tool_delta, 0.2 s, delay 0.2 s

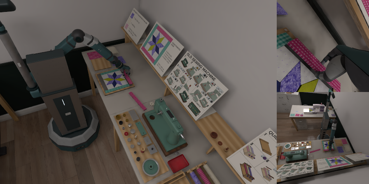R -37 1202 1260, 7 99 -15, 91 0 42, 15, tips 15 26 124, 15 68 125, 7 43 69. Base. Camera 1247, 5 75 66, 100 -7 0

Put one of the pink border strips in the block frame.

R502500503500500500485t500505499i501495499m500500501
